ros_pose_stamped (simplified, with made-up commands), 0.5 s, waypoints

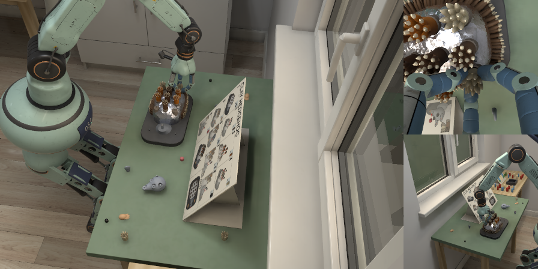R 377 139 102, -12 -11 -99, 72 67 -16, 12, tips 0 -12 146, 14 9 146, -11 7 146. Base. Camera 583 -963 1210, -7 62 -78, 99 13 2
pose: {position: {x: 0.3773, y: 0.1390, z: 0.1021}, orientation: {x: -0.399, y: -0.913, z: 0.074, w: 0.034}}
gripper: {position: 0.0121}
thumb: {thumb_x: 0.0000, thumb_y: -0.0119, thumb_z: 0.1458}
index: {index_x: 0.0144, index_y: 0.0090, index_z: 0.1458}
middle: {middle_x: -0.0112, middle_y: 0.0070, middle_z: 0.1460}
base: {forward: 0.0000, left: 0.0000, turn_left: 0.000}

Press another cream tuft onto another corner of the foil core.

pose: {position: {x: 0.3768, y: 0.1391, z: 0.1012}, orientation: {x: -0.399, y: -0.913, z: 0.075, w: 0.034}}
gripper: {position: 0.0002}
thumb: {thumb_x: 0.0020, thumb_y: 0.0029, thumb_z: 0.1379}
index: {index_x: -0.0112, index_y: -0.0066, index_z: 0.1277}
middle: {middle_x: 0.0106, middle_y: -0.0012, middle_z: 0.1330}
base: {forward: -0.0001, left: 0.0000, turn_left: 0.000}
